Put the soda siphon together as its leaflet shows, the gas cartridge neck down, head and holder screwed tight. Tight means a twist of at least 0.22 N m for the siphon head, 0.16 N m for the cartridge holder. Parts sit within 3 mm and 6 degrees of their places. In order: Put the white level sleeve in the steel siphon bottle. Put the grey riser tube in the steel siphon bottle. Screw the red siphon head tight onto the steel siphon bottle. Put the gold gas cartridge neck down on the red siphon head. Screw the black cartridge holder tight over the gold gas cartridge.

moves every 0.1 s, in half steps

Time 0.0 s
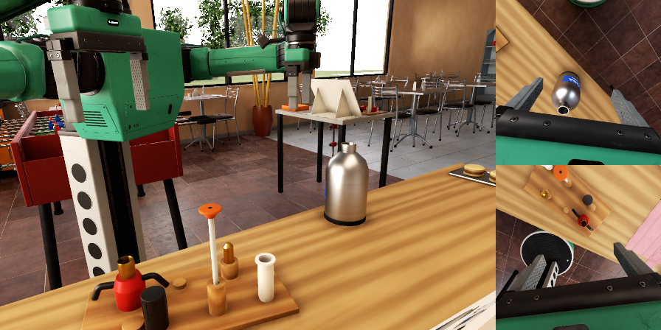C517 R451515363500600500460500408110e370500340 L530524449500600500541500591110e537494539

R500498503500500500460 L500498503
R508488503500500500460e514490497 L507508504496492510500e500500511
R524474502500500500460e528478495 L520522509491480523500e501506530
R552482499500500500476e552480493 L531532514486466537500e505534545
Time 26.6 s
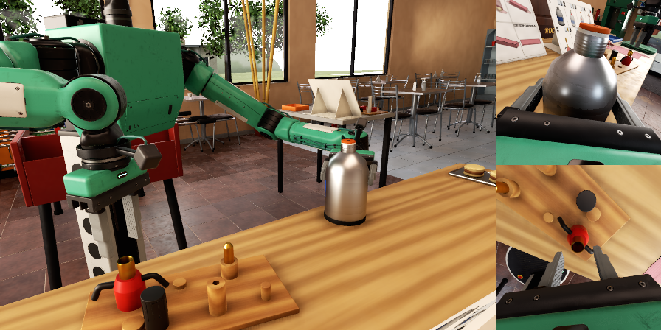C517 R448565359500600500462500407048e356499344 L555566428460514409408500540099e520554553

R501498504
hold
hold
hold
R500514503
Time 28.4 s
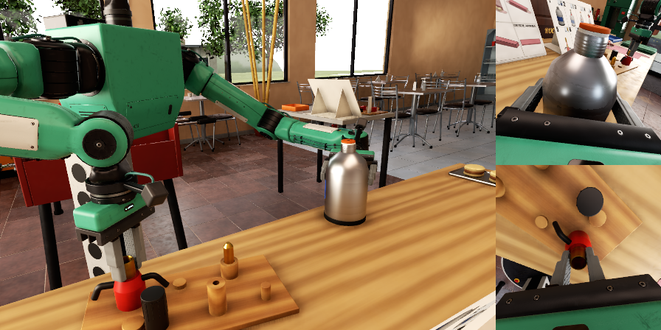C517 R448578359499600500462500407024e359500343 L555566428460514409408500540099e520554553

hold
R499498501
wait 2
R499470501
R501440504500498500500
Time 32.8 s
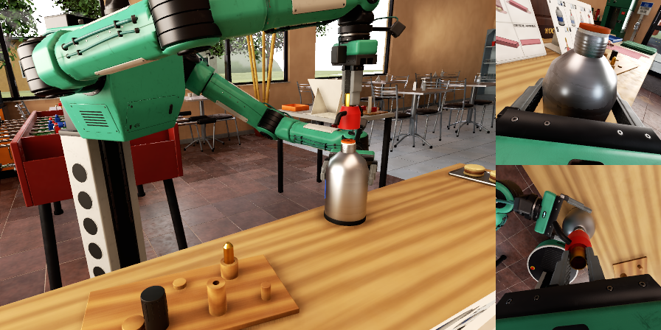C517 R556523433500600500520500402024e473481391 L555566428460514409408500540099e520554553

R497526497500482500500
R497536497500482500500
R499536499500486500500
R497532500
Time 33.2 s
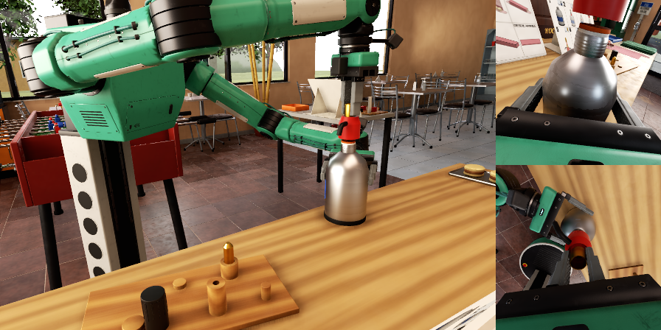C517 R556530433500600500531500405024e473484390 L555566428460514409408500540099e520554553

R496530501
R497518500
hold
hold
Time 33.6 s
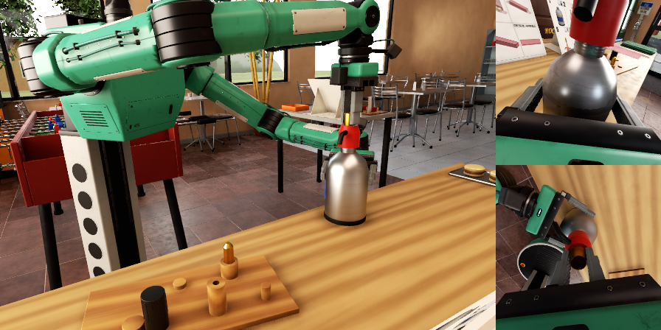C517 R556534433500600500532500405024e473486390 L555566428460514409408500540099e520554553

hold
R496500499501550499500 L499500501500500500500
R497500500501600499500e503494503
R497500500500622500500
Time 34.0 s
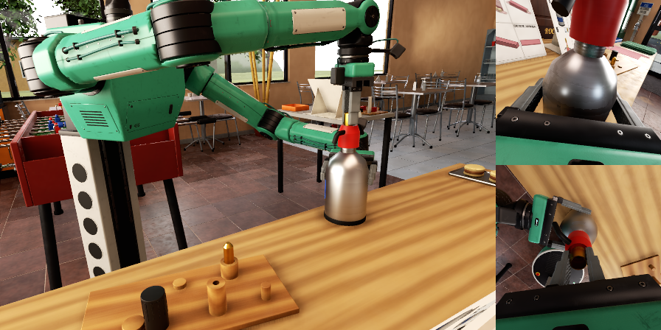C517 R556534433500600500499500400024e473486389 L555566428460514409408500540099e520554553

R497500500500626500500
R497500500500626500500
R497500500500626500500
R497500500500626500500
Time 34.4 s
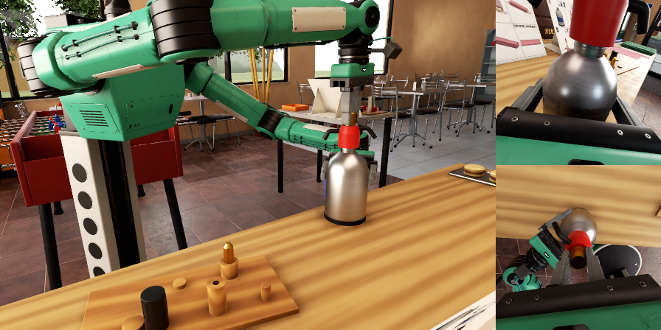C517 R556534433500600500421500439024e473485390 L555566429460513409408500540099e520554553

R497500500501624499500
R499500499501624499500
R499500499500624500500
R499500499501624499500
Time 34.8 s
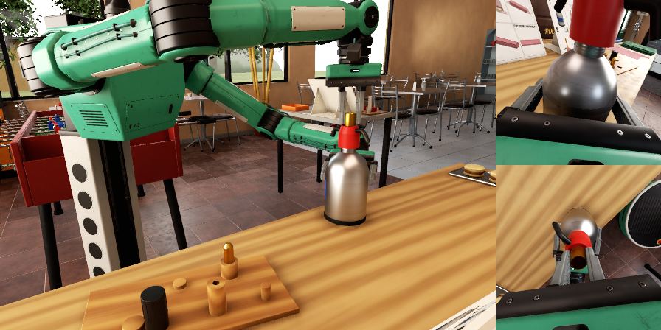C517 R556534433500600500403500523024e473484389 L555566429460513409408500540099e520554553

R499500499501626499500
R499500499501626499500
R499500499501624499500e501490504
R499498499501624499500
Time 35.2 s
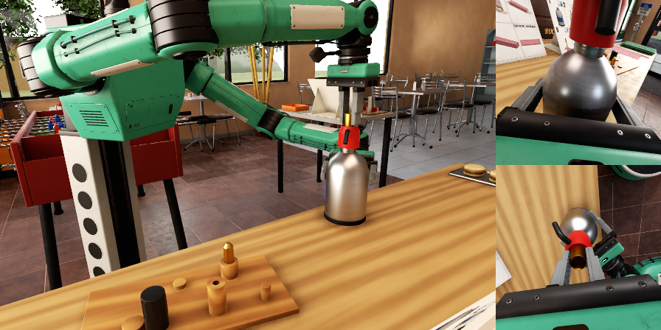C517 R556534433501600500458500591024e473482389 L555566429460514409408500540099e520554553

R499498499501624499500
R500498497501624499500
R499498499501624499500
R499498499501624499500
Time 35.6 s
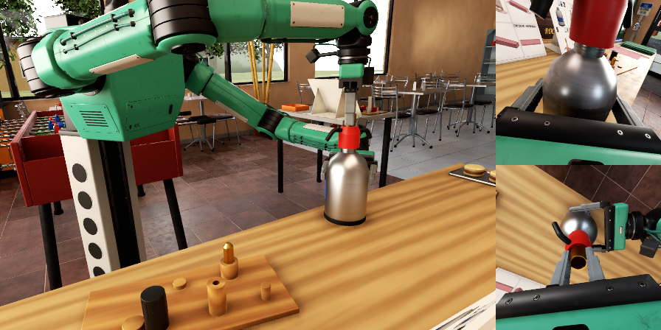C517 R556534433501600499545500589024e472480390 L555566428460514409408500540099e520554553

R499500499501624499500
R499498499503626500500
R497498497503624500500
R497498497501624499500
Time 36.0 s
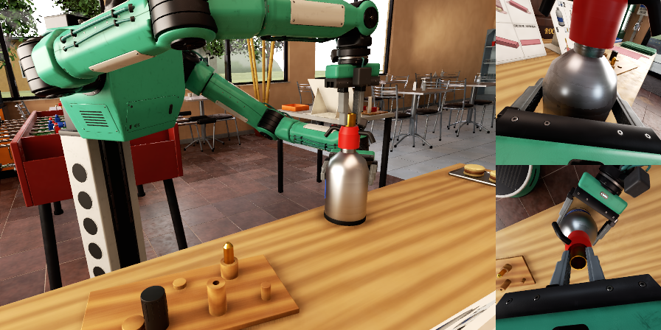C517 R556535433500600499598500521024e472478390 L555566428460514409408500540099e520554553

R497498500501624499500e501488507
R497500500501624499500
R499498499501616499500
R499498499501574499500
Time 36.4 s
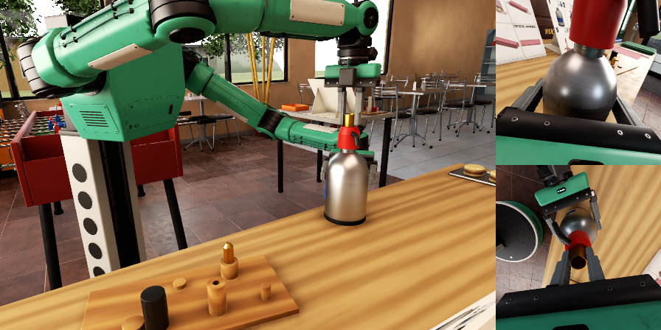C517 R556535433500600499579499438024e472475391 L555566428460513409408500540099e520554553

R499498499501530499500
hold
hold
R497498497501450499516
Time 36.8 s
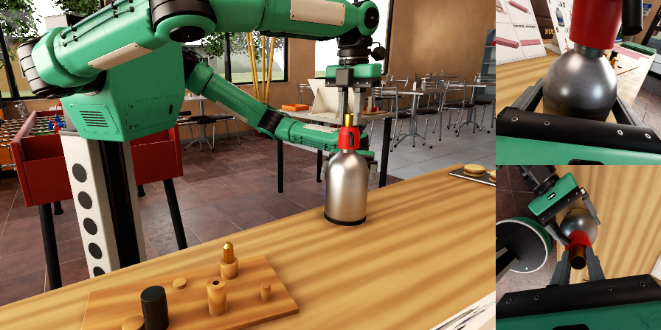C517 R556535433500600499570500428024e472475391 L555566428460513409409500540099e520554553

R497498497501400499500
R497498500500376497500
R499498501500376497500
R499498501499376499500
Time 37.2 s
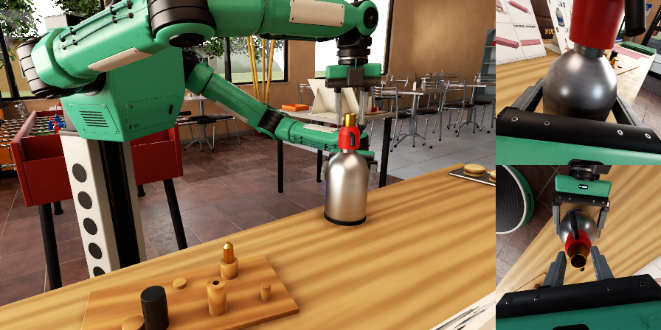C517 R556535433501600500600499499040e472478390 L555566429460513409408500540099e520554553

R499498499499376499500
R497498500499376499500
R497500500500374500500
R499500501500376500500
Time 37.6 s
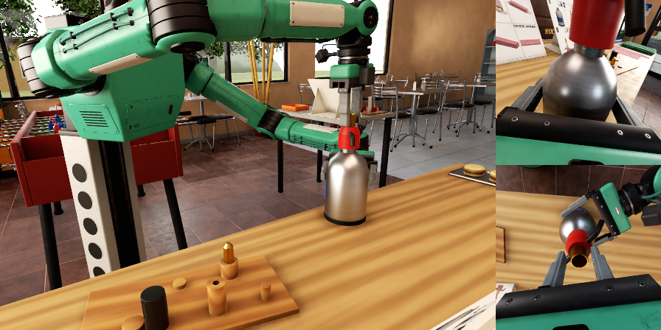C517 R556535432501600500563499578040e472480389 L555566429460513409408500540099e520554553

R499498501501376499500
R497498500500376497500
R497498500500374497500
R497498500499374499500e506508506
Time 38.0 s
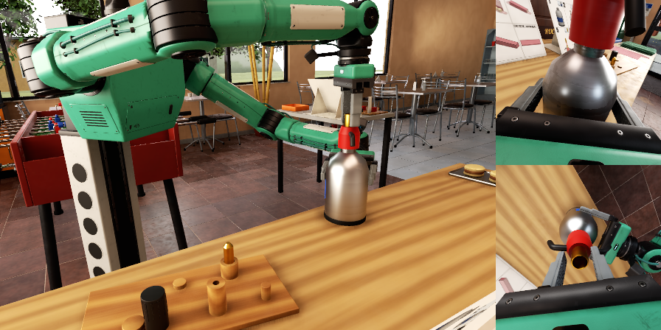C517 R556535433501600501479499598040e472483389 L555566429460513409408500540099e520554553

R497498500499376499500
R497498500499374499500
R497500500500374500500
R499498501500374500500
